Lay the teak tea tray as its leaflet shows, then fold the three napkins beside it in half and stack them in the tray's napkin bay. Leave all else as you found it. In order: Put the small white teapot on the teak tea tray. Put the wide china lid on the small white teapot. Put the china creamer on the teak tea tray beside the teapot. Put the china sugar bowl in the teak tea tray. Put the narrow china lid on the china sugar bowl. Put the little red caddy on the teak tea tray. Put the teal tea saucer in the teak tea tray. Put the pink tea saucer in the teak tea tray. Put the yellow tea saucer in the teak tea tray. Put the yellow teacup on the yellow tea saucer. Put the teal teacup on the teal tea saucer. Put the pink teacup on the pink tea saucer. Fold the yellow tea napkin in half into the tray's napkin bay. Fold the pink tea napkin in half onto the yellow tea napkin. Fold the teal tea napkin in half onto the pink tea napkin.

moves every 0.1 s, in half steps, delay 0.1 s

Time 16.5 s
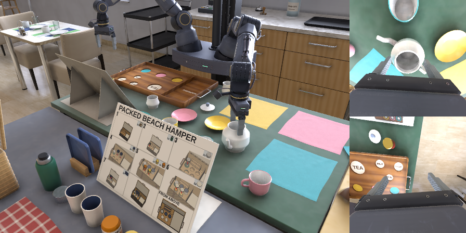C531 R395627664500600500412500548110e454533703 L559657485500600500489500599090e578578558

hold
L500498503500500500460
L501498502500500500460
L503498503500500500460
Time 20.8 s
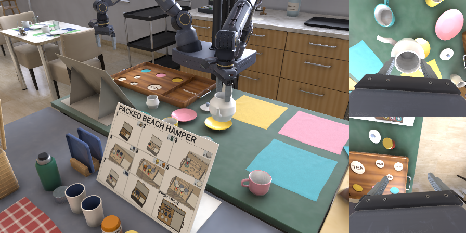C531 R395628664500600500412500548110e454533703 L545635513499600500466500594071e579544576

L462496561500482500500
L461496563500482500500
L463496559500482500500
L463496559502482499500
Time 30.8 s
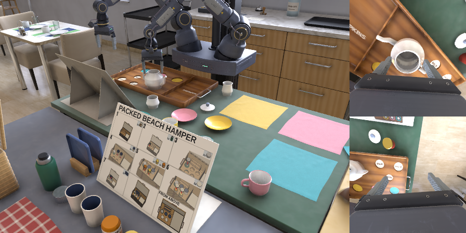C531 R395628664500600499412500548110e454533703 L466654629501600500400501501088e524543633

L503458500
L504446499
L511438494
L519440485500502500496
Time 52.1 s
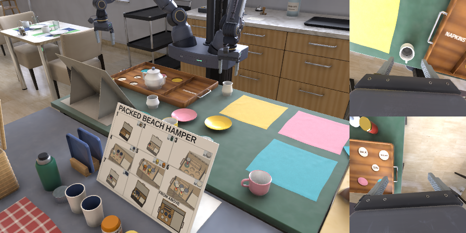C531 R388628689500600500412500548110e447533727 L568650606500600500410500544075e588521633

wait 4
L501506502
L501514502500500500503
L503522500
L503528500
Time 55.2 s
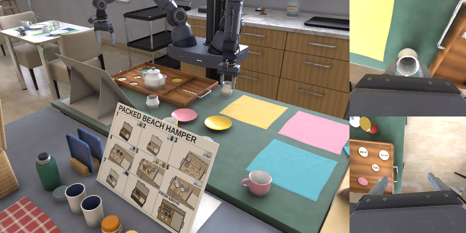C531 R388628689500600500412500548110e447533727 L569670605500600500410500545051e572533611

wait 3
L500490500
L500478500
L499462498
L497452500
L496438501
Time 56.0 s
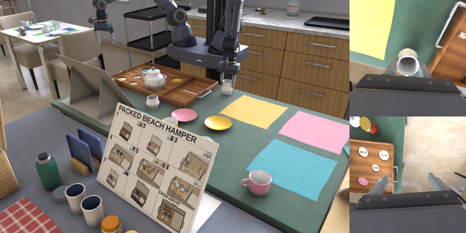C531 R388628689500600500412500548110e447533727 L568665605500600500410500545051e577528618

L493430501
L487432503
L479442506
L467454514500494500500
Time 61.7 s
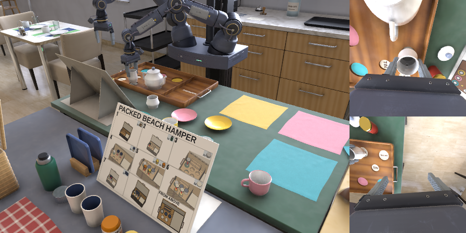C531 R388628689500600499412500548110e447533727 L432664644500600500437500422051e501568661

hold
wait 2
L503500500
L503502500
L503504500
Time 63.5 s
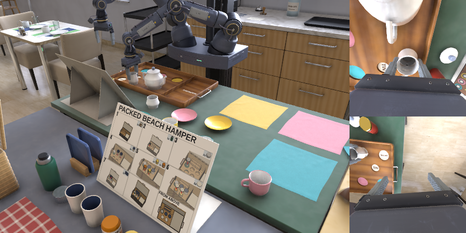C531 R388628689500600499412500548110e447533727 L433668644500600500437500422051e500571660

L503498500
hold
hold
hold
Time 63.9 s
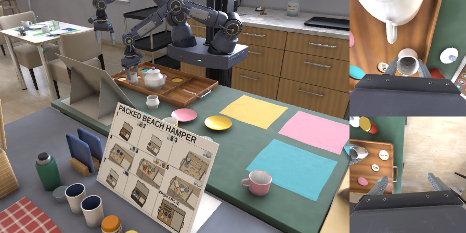C531 R388628689500600499412500548110e447533727 L433668644500600500437500422051e500571660

hold
hold
L503498500500500500515
L503498500500500500509
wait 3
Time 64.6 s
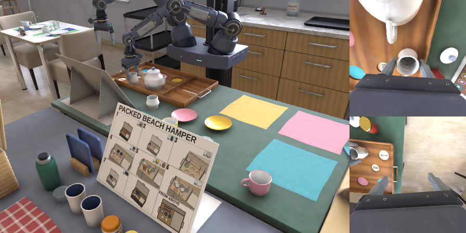C531 R388628689500600499412500548110e447533727 L433668644500600500437500422064e500571660

hold
L503498500501500502510
hold
L503498500500500500500
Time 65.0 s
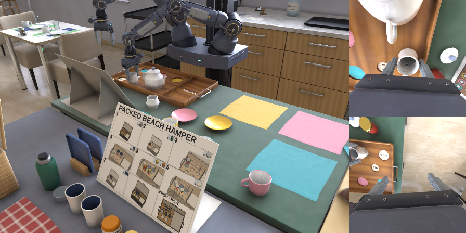C531 R388628689500600499412500548110e447533727 L433668644500600500437500422060e500571660

hold
hold
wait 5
L503488500
L503474500
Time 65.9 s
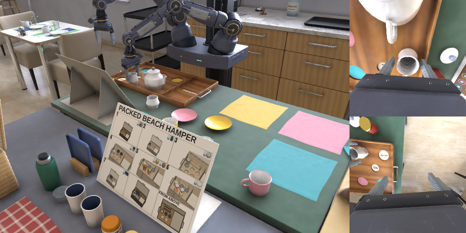C531 R388628689500600499412500548110e447533727 L433668644500600500437500422070e500571660

L503456500
L503446500
L503430500
L506420501
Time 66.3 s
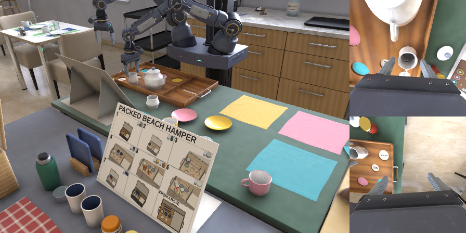C531 R388628689500600499412500548110e447533727 L433657644500600500437500422070e502565661

L510418500
L516426497500500500503
L530440496
L545452495498502501495
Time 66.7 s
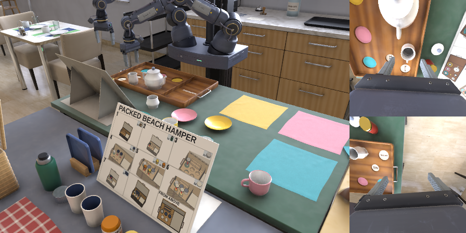C531 R388628689500600500412500548110e447533727 L436642643500600500437500422070e507555661

L561464492497502503500
L574476489497504503492
L581484489497504503500
L584488489497504503486
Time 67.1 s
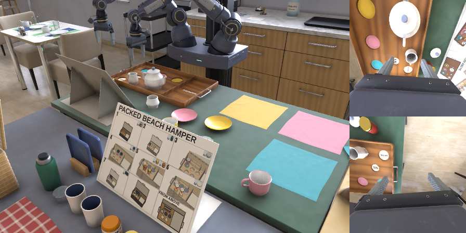C531 R388628689500600499412500548110e447533727 L447637641498600498435497424068e518541662

L586490489
L588490488498502501497
L588490488497504503500
L588490488496504501497
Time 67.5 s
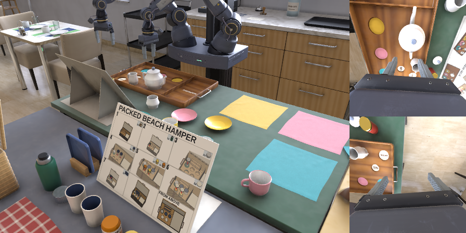C531 R388628689500600499412500548110e447533727 L467635639496600496434494425056e530530662

L585492488496504501500
L583492485497502503497
L582494477497504503500
L579496470497504503497
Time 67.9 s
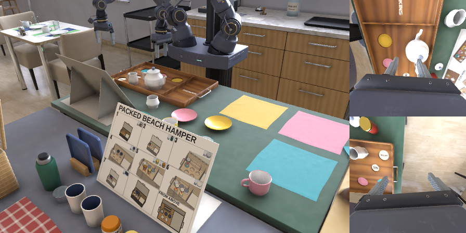C531 R388628689500600499412500548110e447533727 L482633636494600494432492427050e542523661

L569498462494502505500
R504498499 L565500450491500508500
R508498491 L560504441488500510500
R515498480 L558506435489500512496
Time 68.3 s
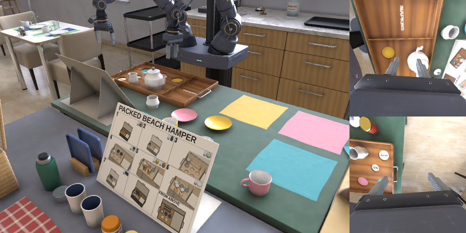C531 R388628688500600499412500548110e447533727 L497634625488599488432483429047e552519657

R523500468500498500500 L555506435489502512500
R531500459500496500496 L556506432489500509500
R540498444 L556506432489500509500
R544498436500496500494 L554506433489500512495
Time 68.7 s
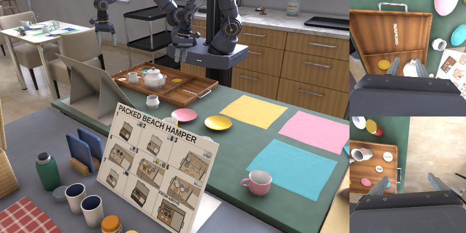C531 R394628680500600499411500546106e448533724 L508635611481596481433473431043e559518651

R548500433500496500500 L556506432489502512500
R548500433500496500500 L554506433488502510500
R548500433500496500500 L555506435488500510500
R548500433500496500496 L555506435488500510496
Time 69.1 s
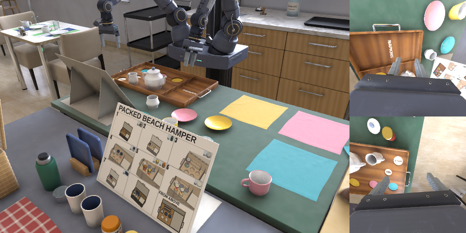C531 R403628666500600500410500543104e449533718 L519637597473593474435462434038e567518643

R547500431500496500500 L556506432489500512500
R546500432500496500500 L552506434490500510500
R542500438 L551506438490500510500
R542500443498496501500 L547504444489500509500
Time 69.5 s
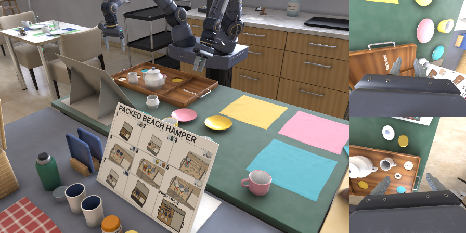C531 R412628653500600500409500541100e449534711 L528638585467589468437454437034e579520633

R537500450498496501495 L544502449491500508495
R535500451 L541502452491500508500
R533500452500498500500 L541504452493500508500
R532500454500498500500 L539504453493500508500
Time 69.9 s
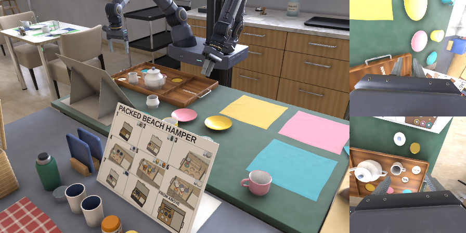C531 R419629642500600500408500539095e450535704 L537639574462584462440446441029e591524626

R532500456500496500500 L539504456492500506500
R532500454500496500496 L539502456491500508497
R535500448 L539504456493500508507
R543502439500496500500 L539504456493500508500
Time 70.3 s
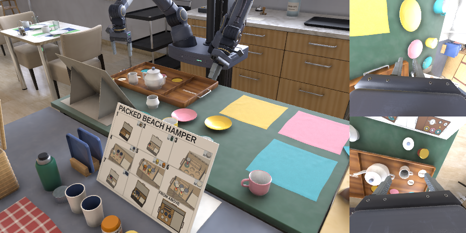C531 R426629631500600500407500537091e452537697 L545640564457580458443440444026e604530621

R547500434 L533502461493500508500
R547500431500496500496 L526500471494500505500
R546500432499496498500 L516500485
R545502435497496500500 L505500496498500501503
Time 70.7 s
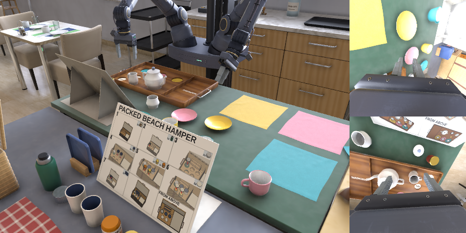C531 R436629616500600501406500534087e455541686 L551641557454577455445436446026e613536619

R544504436498496501500 L501498502
R546508437500496500496 L501496504500500500496
R548512435500496500500 L501498504500500500500
R548516438500494500500 L500498503
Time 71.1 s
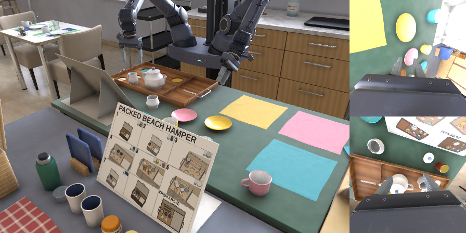C531 R444631604500600500405500532083e459547675 L551641557454577455445436446029e614536619

R549518440498494501500 L500498503500500500506
R549522443497494500495
R549524443499494498500 L500498503
R550524444500494500500
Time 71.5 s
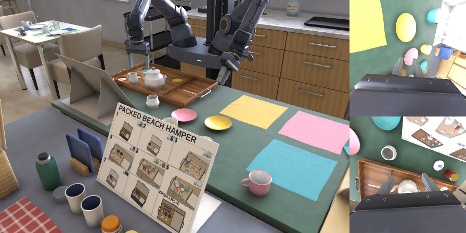C531 R455636590500600500404500528078e465555664 L551641557454577455445436446025e614536619

R550524444
R548526445498496501497
R541534452497496500500
R534544462499496498500
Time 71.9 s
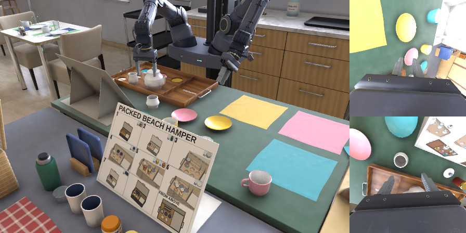C531 R465641579500600500403499525075e473567654 L551641557454577455445436446025e614536619

R518550478
R509550492
R501542502498500501500
R500534503
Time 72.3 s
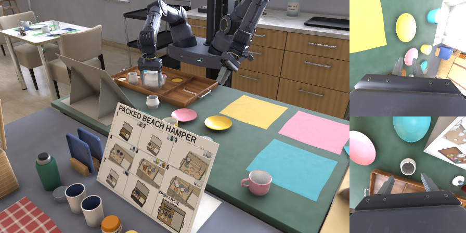C531 R468652574500600500403500524075e475575651 L551641557454577455445436446025e614536619

R500520503
R500508503
hold
hold
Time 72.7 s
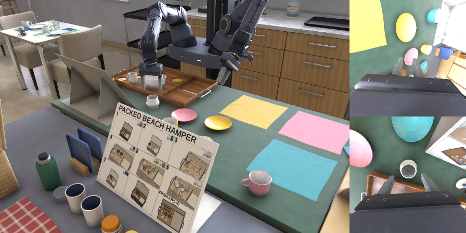C531 R468655574500600500403500524075e475576650 L551641557454577455445436446025e614536619

hold
hold
hold
R498498504 L498498504
R497498505
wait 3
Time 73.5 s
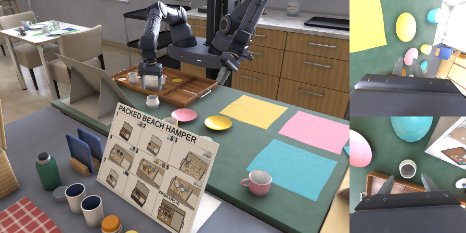C531 R468655575500600500403500524075e474576650 L550641557454577455445436446025e614536619

R500502503
R500510503500498500503
R500518503
R500524503500500500497
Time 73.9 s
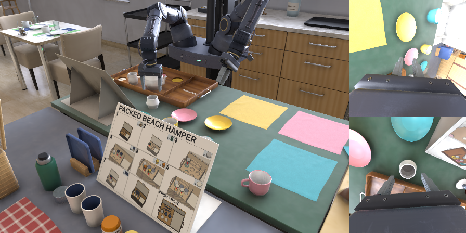C531 R468658575500600500403500523075e475577650 L550641557454577455445436446025e614536619

R498530504
R498536504500500500496
R498534504500500500506
R500530503
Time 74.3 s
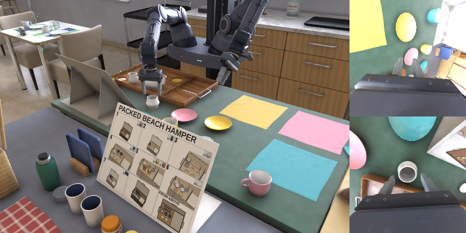C531 R467665575500600500403500523070e474581649 L550641557454577455445436446025e614536619

R500520503
R499514506
R498506504
hold
